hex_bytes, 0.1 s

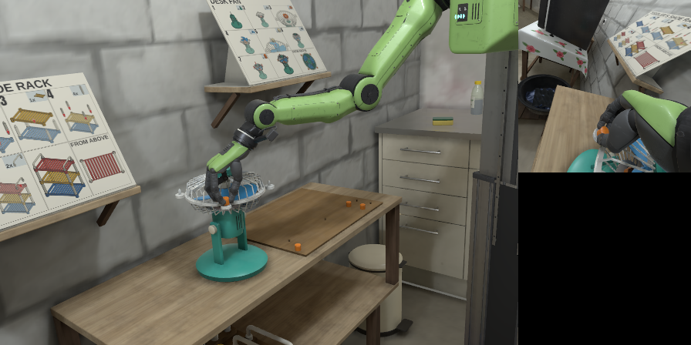R -108 371 1087, -3 100 -1, -94 -3 -33, 7, tips 15 36 123, 24 58 124, 6 60 125, -10 43 56. Base. Camera 613, -2 27 96, 100 7 0

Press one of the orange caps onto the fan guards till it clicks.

8028017D9800800800FFF800800800800800800800800800800800800800800800
